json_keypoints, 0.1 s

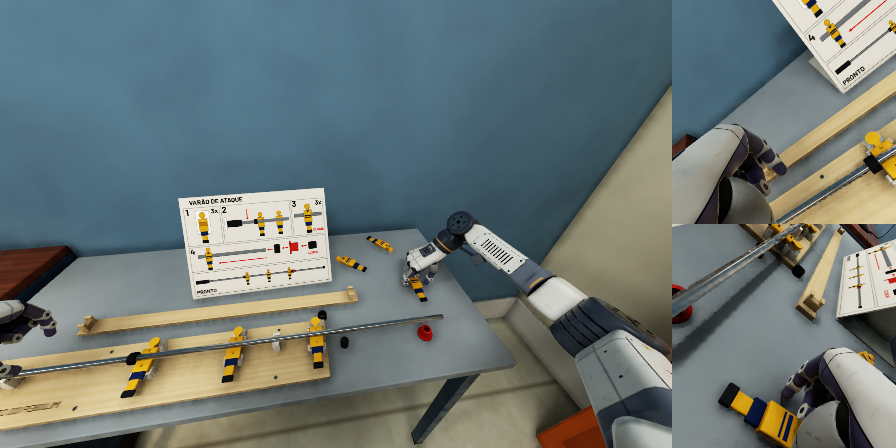R 572 -327 17, 0 0 -100, -1 100 0, 32, tips 15 15 124, 15 79 125, 6 44 74, -10 40 66, -21 39 59. L 400 486 174, 0 0 -100, -100 0 0, 32, tips 15 -14 124, 15 -79 125, 6 -43 74, -10 -41 66, -21 -39 60. Base. Camera 137 -12 573, 81 -11 -57, -13 -99 0
{"right": {"points": [572.5, -326.9, 137.5, 572.5, -352.7, 17.4, 571.8, -300.7, 17.5], "thumb": [15.1, 14.5, 124.1], "index": [14.9, 79.5, 125.5], "middle": [6.4, 43.5, 74.3], "ring": [-10.2, 40.3, 65.9], "little": [-21.2, 38.6, 59.1]}, "left": {"points": [400.8, 485.5, 293.9, 374.3, 485.6, 174.0, 426.5, 485.8, 173.8], "thumb": [15.4, -14.1, 123.9], "index": [15.0, -79.4, 125.2], "middle": [6.0, -43.3, 74.0], "ring": [-9.7, -40.6, 65.6], "little": [-21.3, -39.2, 59.5]}, "base": [0.0, 0.0, 0.000]}

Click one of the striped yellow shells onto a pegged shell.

{"right": {"points": [572.6, -326.9, 136.8, 572.6, -349.6, 16.8, 572.0, -303.7, 16.9], "thumb": [15.1, 20.5, 124.1], "index": [14.9, 73.5, 125.5], "middle": [6.4, 43.5, 74.4], "ring": [-10.2, 40.2, 65.9], "little": [-21.0, 38.6, 59.2]}, "left": {"points": [401.3, 485.2, 293.7, 374.9, 485.4, 173.8, 426.9, 485.5, 173.6], "thumb": [15.4, -14.2, 123.9], "index": [15.1, -79.0, 125.0], "middle": [6.1, -43.4, 73.4], "little": [-21.2, -39.2, 59.6]}, "base": [0.0, 0.1, 0.000]}
